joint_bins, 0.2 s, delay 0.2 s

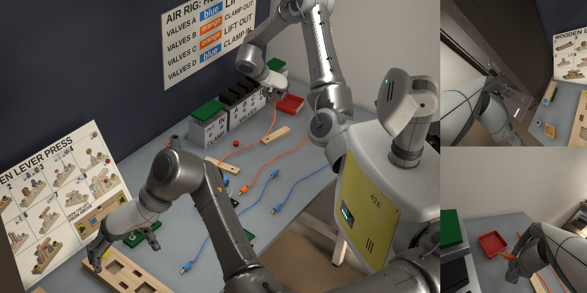R joints 36 129 -110 91 -71 63 -13, -9 -766 103, -9 -28 -96, -93 37 -2, 0, tips 18 38 121, 19 61 123, 7 49 68, -11 47 60. L joints 92 33 -59 100 62 -99 80, 674 -30 355, 0 0 -100, -100 0 0, 104, tips 9 10 133, 25 -112 135, 6 -113 135, -11 -113 131. Torso joints 729. Base. Camera 775 745 1276, -28 -72 -64, -94 34 3

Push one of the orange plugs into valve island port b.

131 134 131 152 91 115 129 0 128 128 128 128 128 128 128 128 128 128 128 128 128 128 128 128 128 128 128 255 128 128 128 128 128 128 128 128 128 128 128 128 129 128 128 128
